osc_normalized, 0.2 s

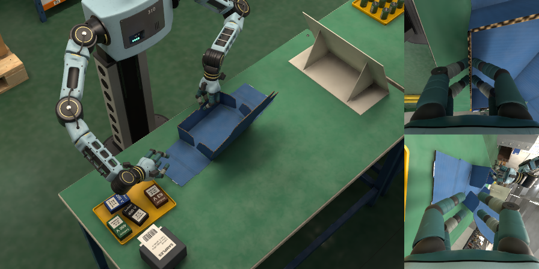R 485 -226 906, -19 87 -45, -35 36 86, 20, tips 19 -18 131, 19 18 131, -19 18 131, -19 -18 131. L 360 100 853, 14 -30 -94, 99 12 10, 0, tips 19 5 130, 19 -7 130, -19 -7 130, -19 5 131. Base. Camera 1423 -817 2500, -46 39 -80, 65 76 -1

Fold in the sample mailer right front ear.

[0.035, -0.072, -0.027, 0.026, 0.167, -0.130, 0.64, 0.000, 0.000, 0.000, 0.000, 0.000, 0.000, 0.000, 0.000, 0.000, 0.000, 0.000, 0.000, 0.000, 0.000, 0.000, 0.000, 0.000, 0.000, 1.00, 0.000, 0.000, 0.000, 0.000, 0.000, 0.000, 0.000, 0.000, 0.000, 0.000, 0.000, 0.000, 0.000, 0.000, 0.000]
